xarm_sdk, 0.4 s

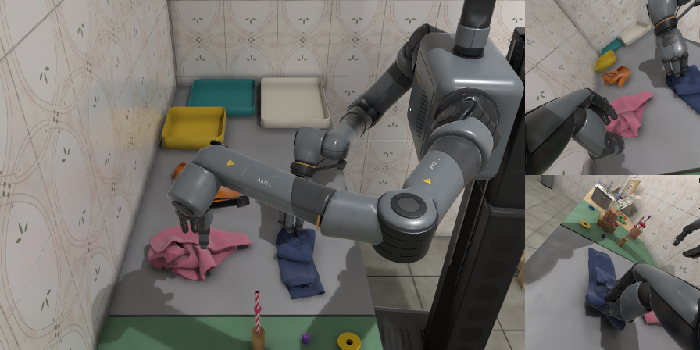R 394 102 865, 1 4 -100, 30 95 4, 0, tips 16 37 125, 24 54 126, 6 54 126, -13 48 121. L 592 301 1003, 0 -1 -100, -34 94 -1, 36, tips 17 -21 123, 26 -73 125, 6 -73 125, -15 -73 121. Base. Camera 379 1099 1734, 8 -81 -58, -99 -10 0
right.set_servo_cartesian([393.6, 101.8, 864.7, 177.8, 0.0, 162.3])
right.set_gripper_position(2)
right.move_thumb(16.0, 36.9, 124.8)
right.move_index(24.0, 53.6, 125.7)
right.move_middle(5.6, 53.6, 125.7)
right.move_ring(-12.6, 47.9, 121.2)
left.set_servo_cartesian([591.6, 301.1, 1002.8, -179.7, -0.1, -160.1])
left.set_gripper_position(317)
left.move_thumb(16.7, -20.9, 123.3)
left.move_index(25.9, -73.0, 124.8)
left.move_middle(5.6, -73.3, 124.6)
left.move_ring(-14.9, -73.1, 121.0)
base.move(0.0, 0.0, 0.0)

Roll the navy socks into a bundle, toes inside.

right.set_servo_cartesian([392.3, 121.2, 887.6, 182.0, -0.3, 168.0])
right.set_gripper_position(0)
right.move_thumb(21.1, 72.2, 108.1)
right.move_index(22.9, 33.9, 116.2)
right.move_middle(5.6, 41.9, 120.1)
right.move_ring(-12.8, 47.3, 120.9)
left.set_servo_cartesian([591.6, 301.1, 1002.7, -179.7, -0.2, -160.1])
left.set_gripper_position(315)
left.move_thumb(16.7, -20.7, 123.3)
left.move_index(26.0, -72.4, 125.0)
left.move_middle(5.6, -73.5, 124.6)
left.move_ring(-14.7, -72.9, 121.0)
